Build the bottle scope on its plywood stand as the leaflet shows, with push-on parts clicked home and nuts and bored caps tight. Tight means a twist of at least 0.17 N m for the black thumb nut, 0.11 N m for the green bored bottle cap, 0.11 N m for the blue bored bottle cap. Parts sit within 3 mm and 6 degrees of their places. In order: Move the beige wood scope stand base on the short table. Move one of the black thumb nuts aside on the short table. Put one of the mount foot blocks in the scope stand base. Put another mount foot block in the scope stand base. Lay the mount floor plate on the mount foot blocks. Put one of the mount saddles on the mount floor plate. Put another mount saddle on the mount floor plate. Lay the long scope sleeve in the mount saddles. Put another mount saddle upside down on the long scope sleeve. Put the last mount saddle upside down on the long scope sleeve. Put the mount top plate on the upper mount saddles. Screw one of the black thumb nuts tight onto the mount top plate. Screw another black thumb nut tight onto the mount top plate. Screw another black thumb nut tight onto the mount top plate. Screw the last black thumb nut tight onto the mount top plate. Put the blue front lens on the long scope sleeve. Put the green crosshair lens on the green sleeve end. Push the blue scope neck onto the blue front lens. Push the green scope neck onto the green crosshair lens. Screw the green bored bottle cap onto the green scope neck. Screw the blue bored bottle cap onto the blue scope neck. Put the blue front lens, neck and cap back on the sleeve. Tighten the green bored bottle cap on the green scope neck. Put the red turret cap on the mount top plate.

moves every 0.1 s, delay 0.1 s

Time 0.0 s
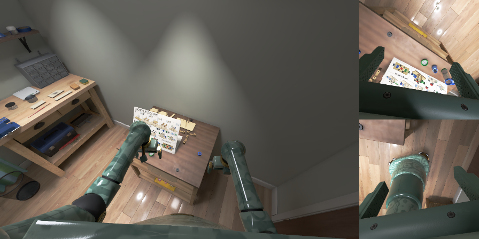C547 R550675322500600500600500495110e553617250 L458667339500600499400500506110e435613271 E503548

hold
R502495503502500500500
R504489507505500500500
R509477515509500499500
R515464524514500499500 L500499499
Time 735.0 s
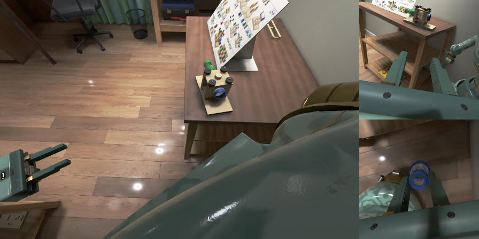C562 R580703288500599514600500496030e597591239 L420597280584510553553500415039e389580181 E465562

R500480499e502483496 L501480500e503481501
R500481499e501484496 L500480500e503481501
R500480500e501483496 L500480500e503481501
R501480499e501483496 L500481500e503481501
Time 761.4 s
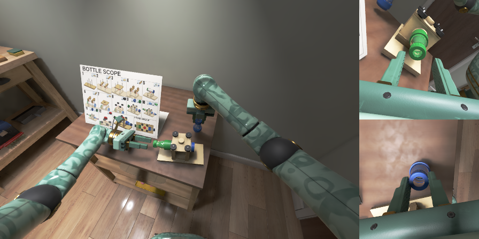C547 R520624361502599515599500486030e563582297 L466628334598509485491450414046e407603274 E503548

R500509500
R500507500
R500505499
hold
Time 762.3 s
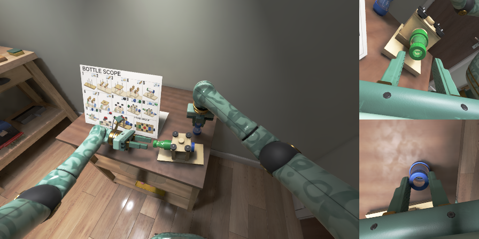C547 R520629361501599515599501486030e563584296 L466629334598509485491450414046e407603273 E503548

R500500499
hold
hold
R500501500
hold
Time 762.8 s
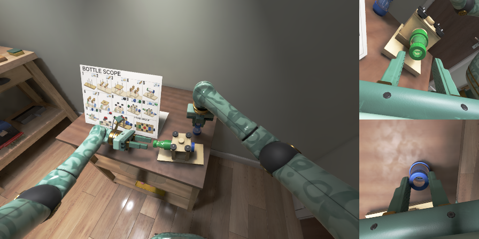C547 R520629361501599516599501486030e563585296 L466629334598509485491450414046e407603274 E503548

hold
hold
R500500499500500500520
hold
hold
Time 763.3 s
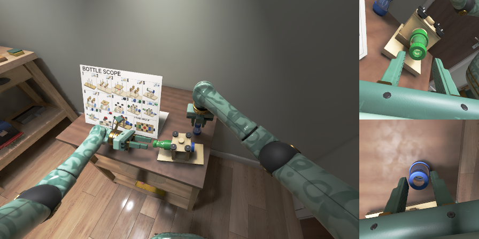C547 R520629361502599515599501486050e563585295 L466629334598509485491450414046e407603273 E503548

hold
R500498500
R500492500
R500484499
R499474499500499500500
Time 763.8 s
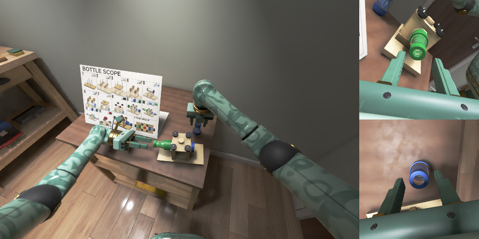C547 R520627361501599516599501486050e563584296 L466629334598509485491450414046e407603273 E503548

R496468498500496500500
R489469501501488498500
R482475505503479496500
R476485510504473495500
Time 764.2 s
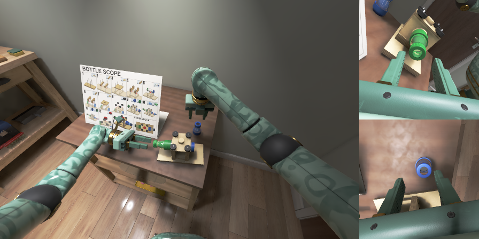C547 R515613362501598518600498504050e561578299 L466628334598509485491450414046e407603274 E503548

R473495514504469494500
R473499513505468494500
R473499507505467494500
R472499494505468493500
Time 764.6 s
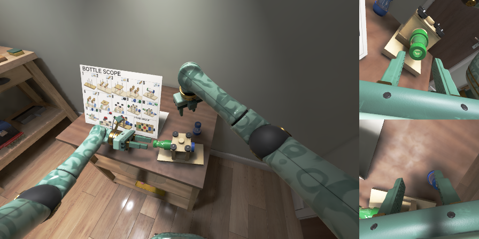C547 R505612366500597524589489544050e554574301 L466629334598509485491450414046e407603273 E503548

R469499481506469493500
R470499464506470492500
R472499451505471492500 L501499500
R473500445505471492500 L506500500
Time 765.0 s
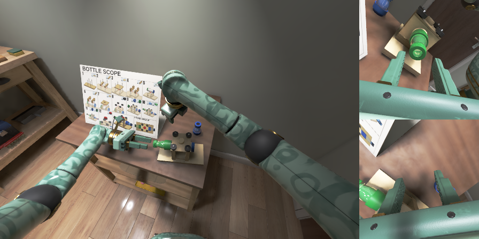C547 R490612352498595532553473581050e552579299 L466628334598509485491450414046e407603274 E503548

R474502446504472491500 L511501500500501499500
R477510453504475492500 L513501500
R480519463503479493500 L513500500499500500500
R487521478501487496500 L512500499
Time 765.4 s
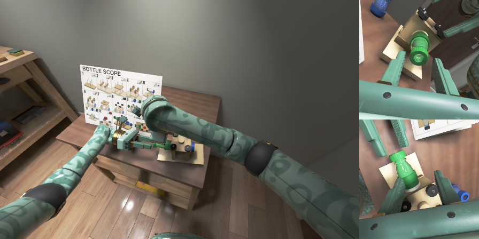C547 R481615334495593538519464591050e551584296 L470629334598508484490450414046e409603275 E503548

R493518491500494498500 L510500499500500500500
R498511498500498499500 L506500499
hold
L501499499
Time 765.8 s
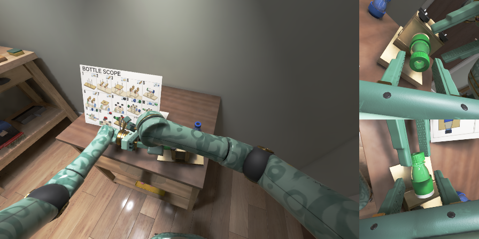C547 R478621330495592538509462592050e550587293 L474629334598508484490449414046e411604274 E503548

hold
R500501500
R500505502
R500510504
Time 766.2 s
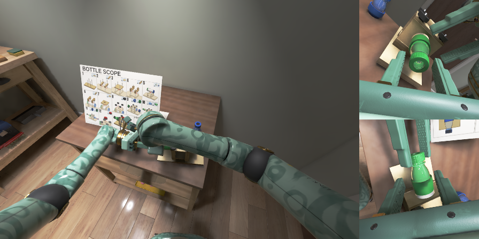C547 R478622331495592538509463592050e550587293 L474629334598508484490449414046e411604274 E503548

R500513505
R500513504500499500503
R500511504
R500510504500500500497
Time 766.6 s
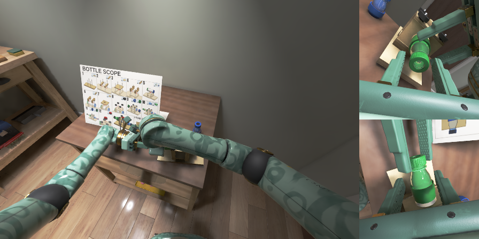C547 R478628333495593538509463592050e550588293 L474629334598508484490449414046e411604274 E503548

R499509504
R499508504
R500505502
hold
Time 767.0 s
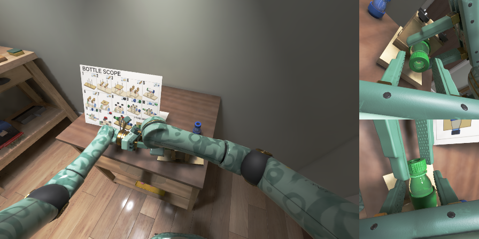C547 R478631334495593537509463593047e549588292 L474629334598508484490449414046e411604274 E503548

hold
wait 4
R500499499500500500494 L501500500
hold
R500499500500500500494
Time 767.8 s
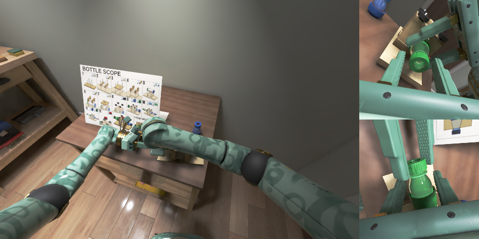C547 R478631334495593537509463593041e550589292 L474629334598508484490449414046e411604274 E503548

L500499499
R500500500500500500494
hold
R500499499501500500494
